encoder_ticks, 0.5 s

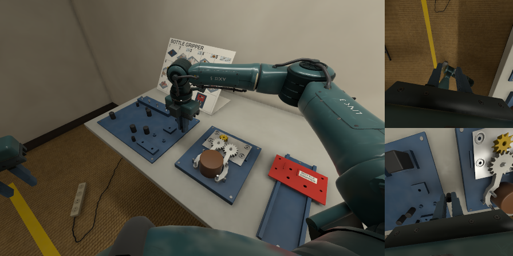R joints 92 29 -93 85 -89 87 -69, 518 -123 903, 1 0 -100, -82 -57 -1, 13. L joints 117 67 -117 115 -81 84 -114, 399 309 937, 0 0 -100, 36 -93 0, 32. Torso joints 342. Base. Head -18 42. Camera 109 -26 1277, 71 -23 -67, -31 -95 0
3090,2373,985,3010,1039,3040,1262,13,3382,2812,719,3361,1123,3008,755,32,342,0,0,2048,1843,2526

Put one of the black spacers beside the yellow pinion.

3095,2584,973,3094,1036,3038,1136,0,3380,2812,717,3360,1121,3005,755,32,344,0,0,2048,1844,2526
